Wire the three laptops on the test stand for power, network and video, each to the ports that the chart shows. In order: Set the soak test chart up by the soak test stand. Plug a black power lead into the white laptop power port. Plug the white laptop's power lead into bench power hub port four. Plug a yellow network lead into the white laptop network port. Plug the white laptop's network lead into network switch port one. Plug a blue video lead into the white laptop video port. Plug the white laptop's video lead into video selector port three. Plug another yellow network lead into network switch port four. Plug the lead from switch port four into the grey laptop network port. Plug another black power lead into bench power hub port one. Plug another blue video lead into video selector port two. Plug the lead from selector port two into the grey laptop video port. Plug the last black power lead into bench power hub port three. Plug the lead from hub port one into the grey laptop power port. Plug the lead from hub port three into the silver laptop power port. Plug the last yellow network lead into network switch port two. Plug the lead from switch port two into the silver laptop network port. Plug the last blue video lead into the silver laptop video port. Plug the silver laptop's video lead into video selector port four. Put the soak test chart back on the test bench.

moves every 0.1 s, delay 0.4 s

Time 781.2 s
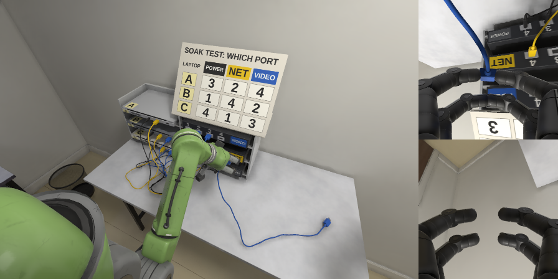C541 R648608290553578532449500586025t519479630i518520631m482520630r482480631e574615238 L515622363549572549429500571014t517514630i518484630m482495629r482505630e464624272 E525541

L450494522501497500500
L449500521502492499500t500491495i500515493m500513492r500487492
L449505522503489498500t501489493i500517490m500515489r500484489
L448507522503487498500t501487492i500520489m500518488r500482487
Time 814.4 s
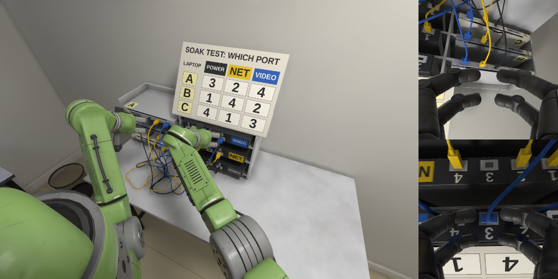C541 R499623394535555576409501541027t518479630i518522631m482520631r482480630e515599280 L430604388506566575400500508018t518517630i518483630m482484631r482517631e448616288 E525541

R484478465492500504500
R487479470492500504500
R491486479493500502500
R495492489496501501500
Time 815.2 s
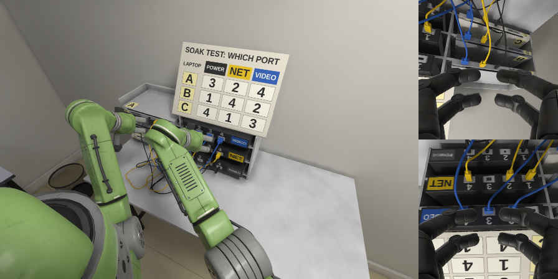C541 R491614376531565569409500541025t518479630i518521631m482520631r482480630e512598273 L430604388506566575400500508018t518517630i518483630m482484631r482517631e448615288 E525541

R508496494502497501500 L505497497501503499500
R517494490504495501500 L510495495503507498500
R531491483506492502500 L516491493504511496500
R544487477508489503500 L522488491506515493500
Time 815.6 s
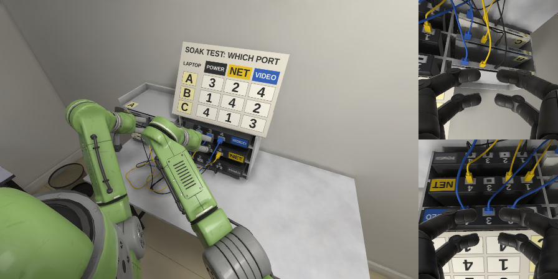C541 R490614375531566568409501542025t518479630i518521631m482520631r482480630e512597273 L430604388506566575400500508018t518517630i518483630m482484631r482517631e448615288 E525541

R552484473509486504500 L527487491506518491500
R556482472510485504500 L527487491506520491500
R556482471510485504500 L528487491506520490500
R555483471510486505500e539525467 L528488492505520489500e497498500
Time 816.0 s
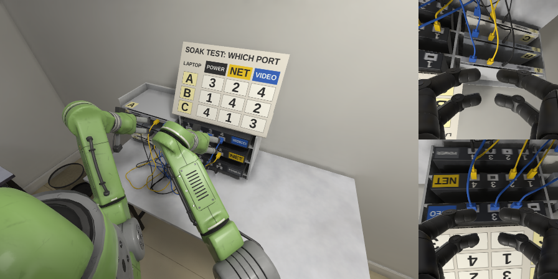C541 R495612373526564572407498536025t518479630i518521631m482520631r482480630e519605267 L433603387513564576401501515018t518517630i518483630m482484631r482517631e448615286 E525541

R555482472509486506500e535520471 L528488492504520489500
R555482472509486507500 L527487492503519489500
R555483473508486508500 L527486492502519489500
R556485473508486508500 L528487491501519489500
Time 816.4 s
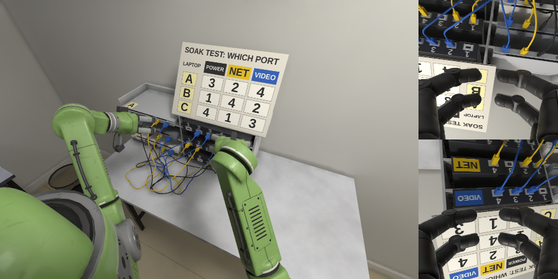C541 R519604361504553585402487512025t518479630i518521631m482520631r482480630e537619252 L446596384543553573411512544018t518517630i518483630m482484631r482517631e446615286 E525541

R557485473507486508500 L529487491500519489500
R557484472507487509500 L529487491500518489500
R558484472506487509500 L528487492499518489500
R558485473506487509500 L527487492498518489500
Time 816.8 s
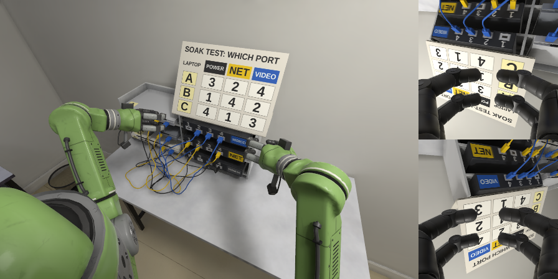C541 R541596349480541589403477489025t518479630i518521631m482520631r482480630e550624239 L459590380570541559430523568018t518517630i518483630m482484631r482517631e444611288 E525541

R558485472505487510500 L527486492497518490500
R559484471504487511500 L527487492496517490500
R559484471504487510500 L527487492495517490500
R558484472503487510500 L527487492495516491500
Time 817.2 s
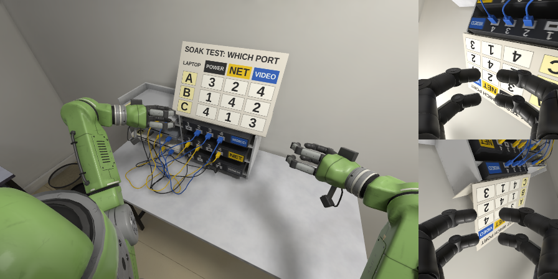C541 R561590339461529587410469471025t518479630i518521631m482520631r482480630e560624236 L470585377587529540451531582018t518517630i518483630m482484631r482517631e444609293 E525541

R555484473502488510500 L526488492495516492500
R551484475502490510500 L524489493495514493500
R539487481501492507500 L518492495495511495500
R525492487500495505500 L511494496497507497500
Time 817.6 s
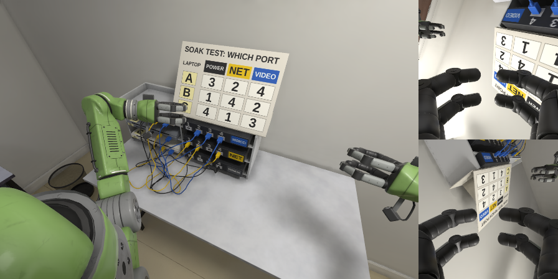C541 R584583327442517580422460452025t518479630i518521631m482520631r482480630e576618238 L482580373597517515479541589018t518517630i518483630m482484631r482517631e445605300 E525541

R511496493 L504497497499503498500
R502498497
L499499498
hold
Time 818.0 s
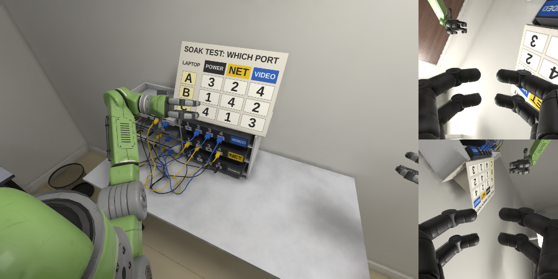C541 R607576316427504569438451438025t518479630i518521631m482520631r482480630e592608240 L493574370599505490506550587018t518517630i518483630m482484631r482517631e447602306 E525541

L500500499
hold
L499500499
R499500499 L499501499
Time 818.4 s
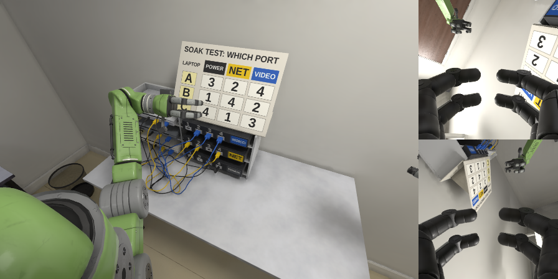C541 R610575314426503567441450437025t518479630i518521631m482520631r482480630e595607241 L495573369599504488509550586018t518517630i518483630m482484631r482517631e448602307 E525541

hold
L499500499
L499499499
hold
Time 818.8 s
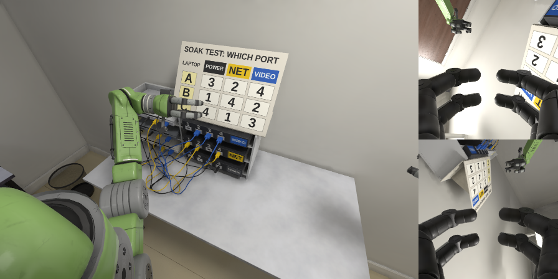C541 R610575314426503567441450437025t518479630i518521631m482520631r482480630e595607240 L495574369599504488509550586018t518517630i518483630m482484631r482517631e448602307 E525541

Lt500502502i500498502m500497502r500502502
Lt500514511i500486511m500486511r500514511
Lt500534518i500466518m500465518r500535518
Lt500544513i500457513m500456513r500544513
Lt500536504i500463504m500463504r500537504
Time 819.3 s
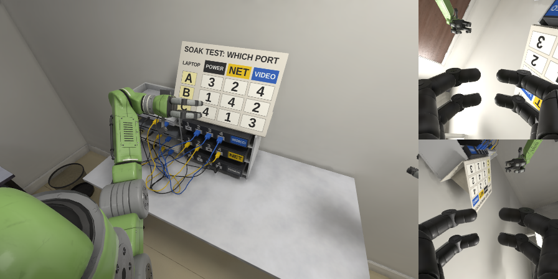C541 R610575314426503567441450437025t518479630i518521631m482520631r482480630e595607241 L494574369599504488509550586018t518517630i518483631m482484631r482517631e448602307 E525541

Lt500524498i500475498m500475498r500525498
hold
hold
hold
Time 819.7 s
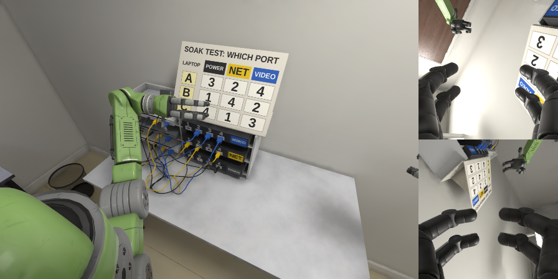C541 R610575314426503567441450437025t518479630i518521631m482520631r482480630e595607241 L494574369599504488509550586097t518557649i518444649m482444649r482556649e448602307 E525541

hold
Rt500498502i500502502m500502502r500498502
Rt500487511i500513511m500513511r500487511
Rt500473516i500532517m500533517r500467517
Rt500458513i500540513m500541513r500459513
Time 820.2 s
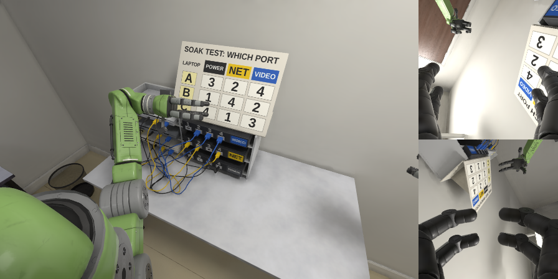C541 R610575314426503567441450437025t518479630i518521631m482520631r482480630e595607241 L494574369599504488509550586126t518574646i518427646m482426647r482574647e448602307 E525541

Rt500466506i500534505m500535505r500465505
Rt500476499i500523499m500523499r500477499
Ri500512498
hold
hold
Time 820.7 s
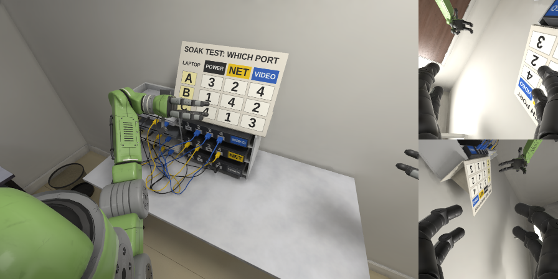C541 R610575314426503567441450437085t518450647i518551648m482551648r482449648e595607241 L494574369599504488509550586126t518574646i518427646m482426647r482574647e448602307 E525541

B501502500
B504510500
B508521500
B513533500
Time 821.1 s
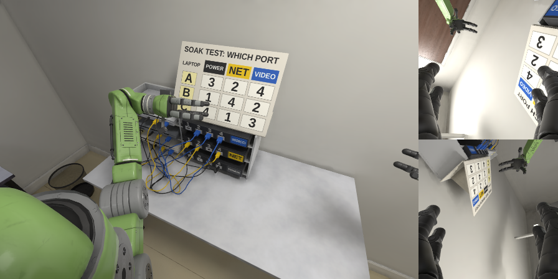C541 R610575314426503567441450437126t518427647i518573647m482573647r482427647e595607241 L494574369599504488509550586126t518574646i518427646m482426647r482574647e448602307 E525541

B517543501
B520551501
B522556501
B523560501
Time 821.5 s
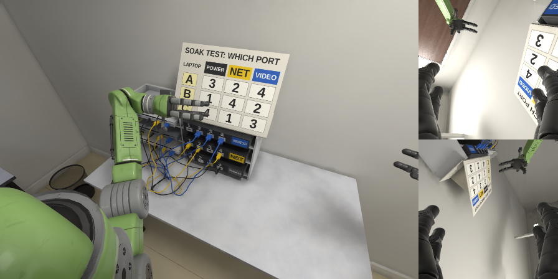C541 R610576315426502567441450437126t518426646i518574647m482574647r482426647e593607242 L494573370599504488508550586126t518574646i518427646m482426647r482574647e446602309 E525541

B523561501
B523561501
B523558501
B521554501
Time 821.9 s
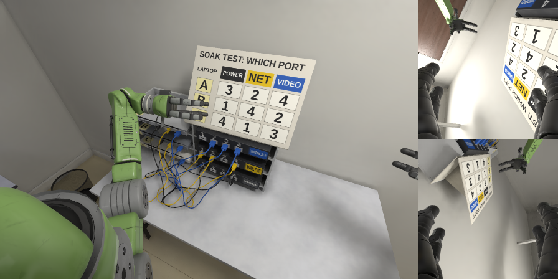C541 R610575315426503567441450437126t518426646i518574647m482574647r482426647e595607241 L494574370599503488509551586126t518574646i518427646m482426647r482574647e448602307 E525541

B518547501
B515538501
B511528500
B506516500
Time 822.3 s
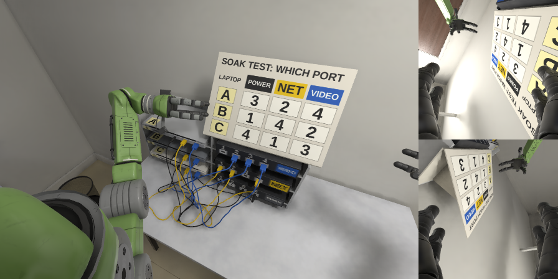C541 R610575314426503567441450437126t518426646i518574647m482574647r482426647e593607243 L494574369599504488509550586126t518574646i518427646m482426647r482574647e446602309 E525541

hold
hold
hold
hold
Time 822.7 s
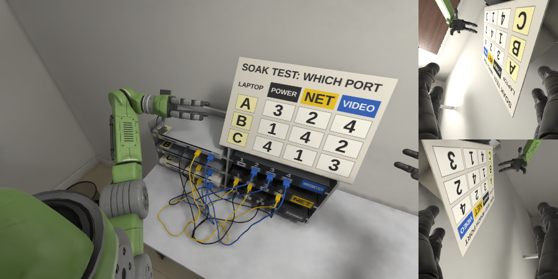C542 R610575314426503567440450437126t518426646i518574647m482574647r482426647e596607239 L495574369599503488509551586126t518574646i518427646m482426647r482574647e449602305 E525541

hold
hold
hold
hold
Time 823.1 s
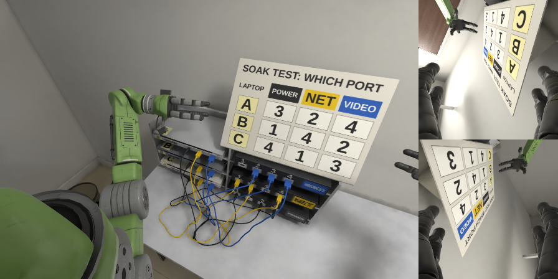C541 R610575314426503567441450437126t518426646i518574647m482574647r482426647e594607241 L495573369599504488509550586126t518574646i518427646m482426647r482574647e448602307 E525541

hold
R503497504t500505500i500496500m500496500r500504500 L503497503t500495500i500504500m500504500r500496500
R506495512t500510500i500491500m500491500r500509500 L506495510t500489500i500510500m500510500r500490500
R511491522500499500500t500512500i500489500m500489500r500512500 L510492519500499500500t500488500i500512500m500512500r500488500
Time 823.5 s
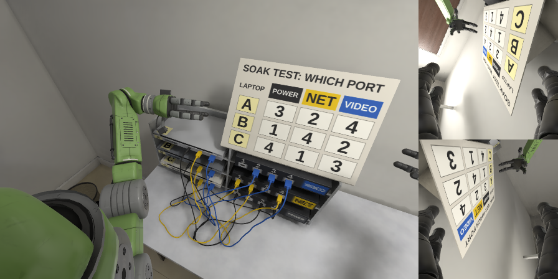C541 R610575314426503567441450437126t518426646i518574647m482574647r482426647e595607240 L494574369599504488509551586126t518574646i518427646m482426647r482574647e448602307 E525541

R516489530500499500500t500510500i500490500m500489500r500511500 L514488526t500490500i500511500m500511500r500489500
R519486535500499500500t500507500i500490500m500490500r500511500 L517485531t500493500i500511500m500511500r500489500
R519485537t500505500i500490500m500490500r500511500 L518484532500498500500t500495500i500512500m500511500r500489500
R515486536500500500500t500504500i500490500m500490500r500511500 L521486529t500495500i500512500m500511500r500489500
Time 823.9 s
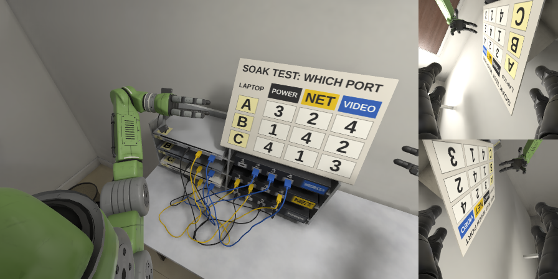C541 R611574317426503567441450437121t518432647i518569647m482569647r482431647e597605243 L496573372599504488509550586120t518568647i518432647m482431647r482569647e448601309 E525541

R509490535t500506500i500490500m500489500r500511500 L524488526t500494500i500512500m500511500r500489500
R500493533t500507500i500489500m500489500r500511500 L527492519t500493500i500512500m500511500r500489500
R492496529t500508500i500489500m500489500r500511500 L528496511t500492500i500512500m500511500r500488500
R487499523t500508500i500489500m500489500r500511500 L526499504t500491500i500505500m500511500r500489500
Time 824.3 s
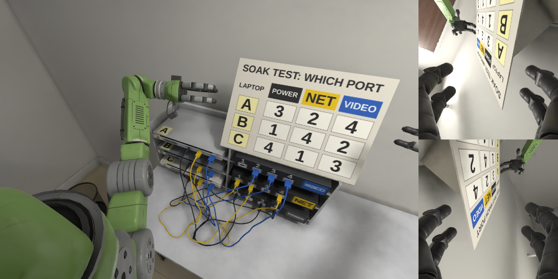C541 R618570329424503565443450435098t518443647i518557647m482557647r482444647e605594252 L502568382599504488509551586097t518558647i518445647m482444647r482556647e450593319 E525541

R485500517t500508500i500495500m500495500r500505500 L523500500t500491500i500505500m500505500r500495500
R485499512501501500500t500508500i500495500m500495500r500504500 L520499497t500491500m500504500r500496500
R485499511t500510500i500496500e496504504 L517499496t500498500i500501500e509499498
R488500508t500507499i500487497m500487497r500513497 L512500497t500492499i500514497m500515497r500485497
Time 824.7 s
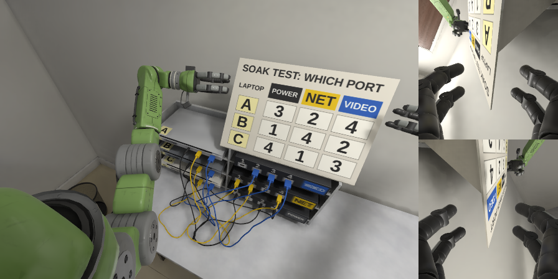C541 R620566344423503564443450435078t518450647i518544647m482543647r482458647e608585260 L512565392599504488508551586074t518550647i518460647m482458647r482542647e455588326 E525541

R492500505t500501500i500498500m500498500r500501500 L508501498t500498500i500502500m500501500r500499500
R496500501t500504499i500496499m500496499r500503499 Lt500498500i500501500m500499500r500501500
Rt500501500i500504501m500505501r500495501 Lt500498500i500495501m500494501r500506501
hold
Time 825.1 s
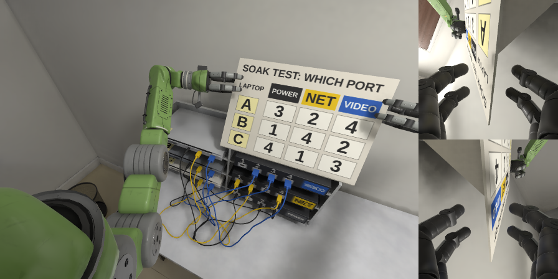C541 R614566352424502565443450435057t518463647i518535647m482535647r482466647e605587264 L523565393599504489507550586057t518538647i518465647m482466647r482534647e460589326 E525541

Lr500502500
Rm500501500
Li500499500
R498499499 L499499498
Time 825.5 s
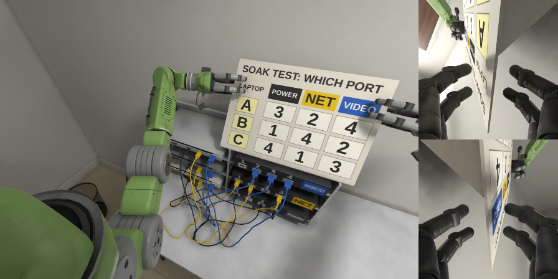C541 R612567354424502565443450435047t518467646i518530646m482529646r482471646e604589264 L526566393599504490507551586049t518535646i518470646m482469646r482530646e461589325 E525541

L499498498
hold
hold
hold
Rt500504500i500495500m500495500r500505500 Lt500496500i500505500m500505500r500495500
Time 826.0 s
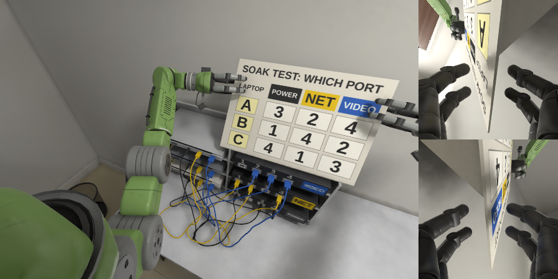C541 R612567354424502565443450435050t518467646i518533647m482533647r482467647e604589264 L525565393599504490507551586049t518533646i518467646m482467647r482533646e461589325 E525541

L499499499
Rt500504500i500495500m500495500r500505500 Lt500496500i500505500m500505500r500495500
Rt500504500i500495500m500495500r500505500 Lt500496500i500505500m500505500r500495500
Rt500504500i500495500m500495500r500505500 Lt500496500i500505500m500505500r500495500
Rt500504500i500495500m500495500r500505500 Lt500496500i500505500m500505500r500495500
Rt500504500i500495500m500495500r500505500 Lt500496500i500505500m500505500r500495500
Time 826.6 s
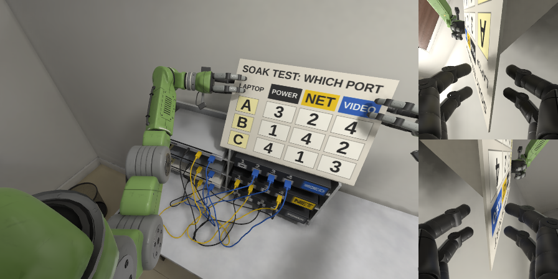C541 R612567354424502565443450435044t518470646i518529647m482530647r482471647e604589264 L525565393599504490507551586043t518530646i518470647m482470647r482529646e461589325 E525541

Rt500504500i500495500m500495500r500505500 Lt500496500i500505500m500505500r500495500
Rt500504500i500495500m500495500r500505500 Lt500496500i500505500m500505500r500495500
Rt500504500i500495500m500495500r500505500 Lt500496500i500505500m500505500r500495500
Rt500504500i500495500m500495500r500505500 Lt500496500i500505500m500505500r500495500
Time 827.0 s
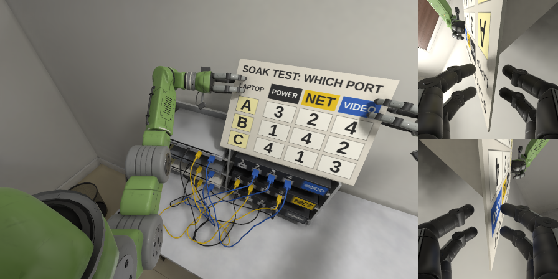C541 R612567354424502565443450435034t518474646i518524647m482525647r482476647e604589264 L525565393599504490507551586034t518526646i518475646m482475647r482524646e461589325 E525541

Rt500504500i500495500m500495500r500505500 Lt500496500i500505500m500505500r500495500
Rt500504500i500495500m500495500r500505500 Lt500496500i500505500m500505500r500495500
Rt500504501i500499500m500495500r500505500 Lt500496500i500505500m500505500r500495500
Rt500504501m500499500r500505500 Lt500496500i500505500m500505500r500495500
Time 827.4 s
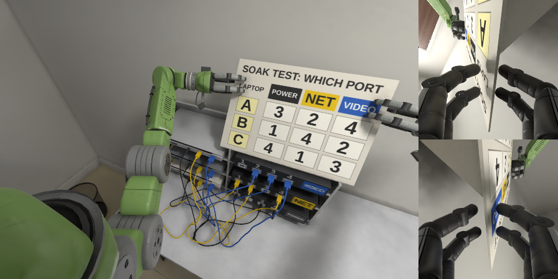C541 R612567354424502565443450435022t518480646i518518647m482518647r482482647e604589264 L525565393599504490507551586022t518520646i518482647m482482647r482518646e461589325 E525541

Rt500505500r500505500 Lt500496500i500505500m500506500r500495500
Rt500506500r500505500 Lt500496500i500505500m500506500r500495500
Rt500506500r500505500 Lt500496501i500501500m500501500r500495500
Rt500506500 Lt500496500m500500499r500500499
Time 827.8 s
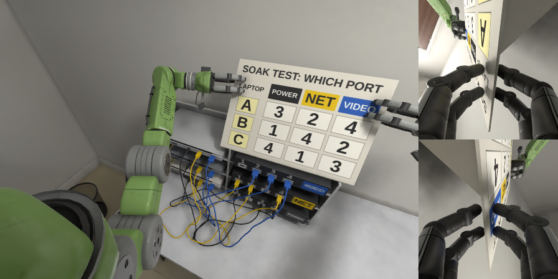C541 R612567354424502565443450435013t518485647i518514647m482513647r482488647e604589265 L525565393599504490507551586011t518515646i518488647m482488647r482512647e461589325 E525541

Rt500504498i500493497m500493497r500506497 Lt500495500r500500499
Rt500511493i500479490m500479490r500518489 Lt500494497i500510495m500512495r500489495
Rt500520486i500466480m500465479r500531478 Lt500484491i500528485m500529485r500472485
Rt500526481i500460472m500459471r500539468 Lt500474482i500540471m500541471r500460472
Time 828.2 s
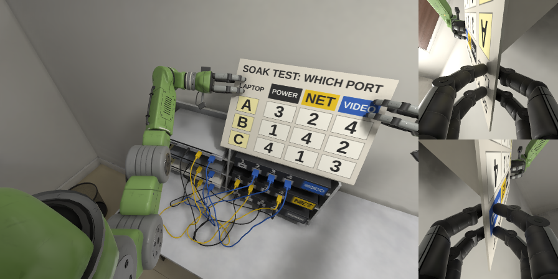C541 R612567354424502565443450435006t518492647i518514647m482514647r482494647e604589265 L525565393599503490507551586002t518510647i518491647m482492648r482509648e461589325 E525541

Rt500525482i500461473m500460472 Lt500471480i500542468m500542467r500458467
Ri500462474m500461473 Li500540469m500541468
Li500540470m500541469
hold
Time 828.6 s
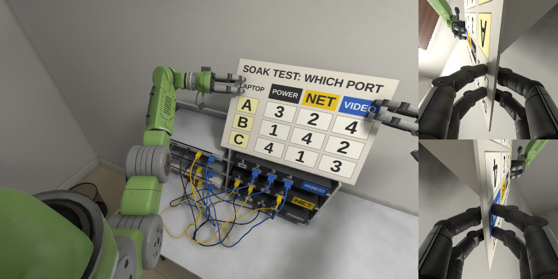C541 R611567354424502565443450435000t518496645i518510645m482510645r482496646e604589265 L525565392599503489507551586000t518507646i518493646m482493646r482507646e461589325 E525541

hold
R500499498 L498499499
R500497498 L498497499
R500493497 L498493498
R499488496 L497488497
R497483492 L495483493
R494479487 L493480488
R492480480 L491481481
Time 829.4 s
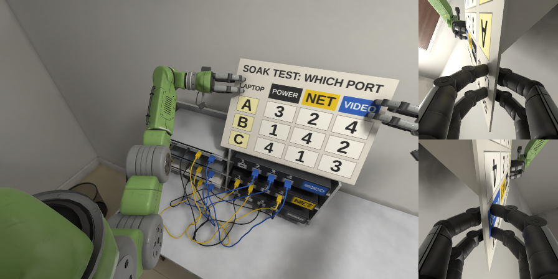C541 R611567354424502565443450435000t518496645i518509645m482509645r482496645e603589265 L526565392599503489508551586000t518506646i518494646m482494646r482507646e461589325 E525541

R491483474 L490484475
R490489470 L490489472
R489494466 L489494469
R489497466500500499500 L489497469
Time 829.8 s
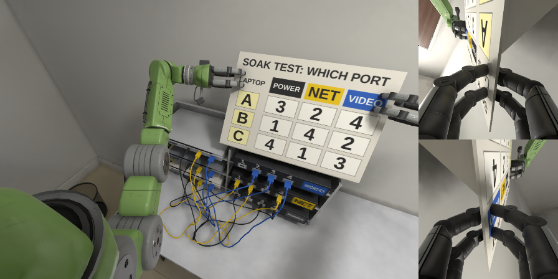C541 R609560351424502565443450435000t518496645i518509645m482509645r482496645e603588263 L524558389599503489508551586000t518507646i518494646m482494646r482507646e460587324 E525541

R490498467 L490498470500501500500
R492497472500500500500e498507492 L491498475e497505485
R494498480 L493499483
R496499488t500525483i500463475m500462474r500540468 L495499490i500539471m500540470r500457466
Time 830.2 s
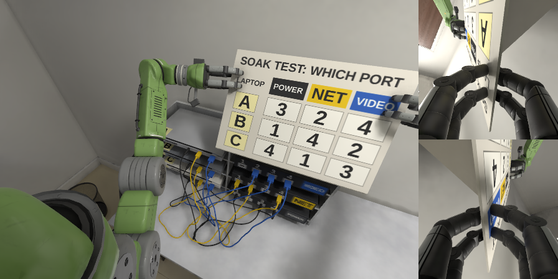C541 R606556340425502566442450435000t518496645i518509645m482509645r482496645e601593257 L521554379599503490507550586000t518507646i518494646m482494646r482507646e458592318 E525541

hold
R500499498
hold
hold
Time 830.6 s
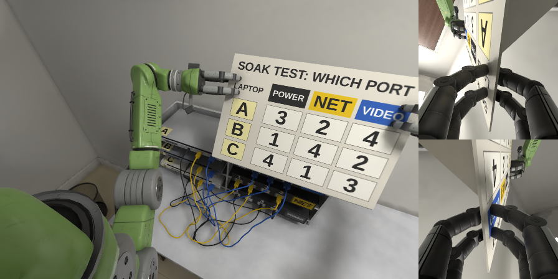C541 R603556330425502566442450436000t518496645i518509645m482509645r482496645e598598252 L518554369599503489508550586000t518507646i518494646m482494646r482507646e457595311 E525541

B497499500
B490496500
B479492500
B467489500
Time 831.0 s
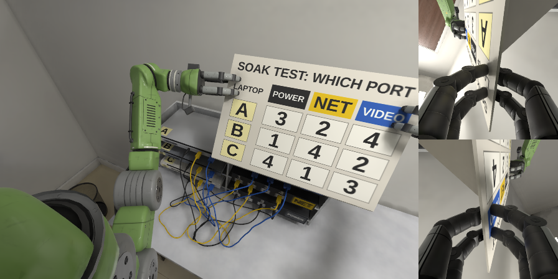C541 R602556329425502566442450436000t518496645i518509645m482509645r482496646e598599251 L517554368599503489508551586000t518506646i518494646m482494646r482506646e457596310 E525541

B457485499
B449482499
B443480500
Rr500540467 B439479500
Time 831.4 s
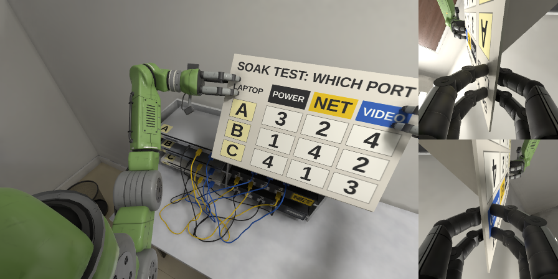C542 R602556328425503566442450436000t518496645i518509645m482509645r482496645e598599250 L517555367599503488508551586000t518507646i518494646m482494646r482506646e457596309 E525541

B437478499
L499500501 B438478499
B441479499
B446481500
